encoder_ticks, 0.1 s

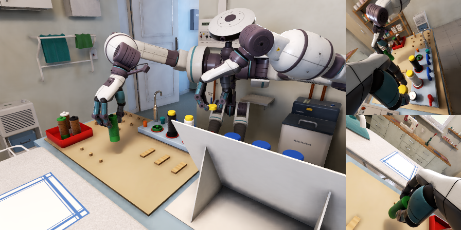R joints -25 129 66 98 74 -68 64, 860 -299 158, 1 0 -100, 97 -25 1, 28, tips 22 33 153, 30 82 154, 5 81 154. L joints 132 42 -75 100 109 -73 -18, 717 43 214, 0 0 -100, -20 98 0, 23, tips 21 -37 153, 30 -79 154, 5 -81 154. Torso joints 282. Base. Camera 1444 192 479, -85 -36 -38, -38 92 -2
1762,3515,2798,3160,2889,1276,2781,28,22,33,153,30,82,154,5,81,154,3547,2526,1197,3187,3294,1222,1842,23,21,-37,153,30,-79,154,5,-81,154,282,0,0,2048

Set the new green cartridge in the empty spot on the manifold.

1787,3495,2794,3229,2888,1254,2814,13,25,58,146,29,65,150,6,73,151,3547,2526,1198,3187,3293,1221,1842,8,21,-48,151,29,-73,152,6,-76,152,282,0,0,2048
